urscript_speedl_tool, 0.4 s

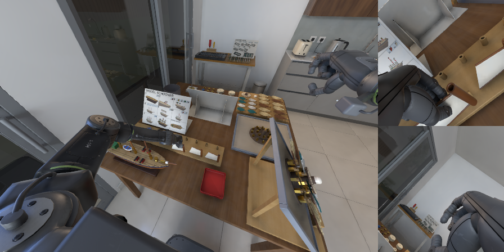R 299 135 305, 1 71 71, 1 -71 71, 11, tips 14 22 91, 15 56 91, 6 36 62, -8 33 56, -18 33 50. L -65 670 508, 3 100 -2, -36 0 -93, 1, tips 13 -31 104, 19 -46 105, 4 -44 105, -8 -34 53, -17 -33 47. Base. Camera 1515, 0 69 72, 100 0 0

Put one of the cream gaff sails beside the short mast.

speedl(in_tool([0.001, 0.000, 0.000, 0.00, 0.00, 0.00]), a=5) # right
rq_move(218) # right
set_thumb([0.000, 0.000, 0.000]) # right
set_index([0.000, 0.000, 0.000]) # right
set_middle([0.000, 0.000, 0.000]) # right
set_ring([0.000, 0.000, 0.000]) # right
set_little([0.000, 0.000, 0.000]) # right
speedl(in_tool([-0.007, 0.056, -0.020, 0.00, 0.00, 0.00]), a=5) # left
rq_move(255) # left
set_thumb([0.000, 0.000, 0.000]) # left
set_index([0.000, 0.000, 0.000]) # left
set_middle([0.000, 0.000, 0.000]) # left
set_ring([0.000, 0.000, -0.006]) # left
set_little([-0.002, 0.000, -0.005]) # left
set_base([0.000, 0.000, 0.000])
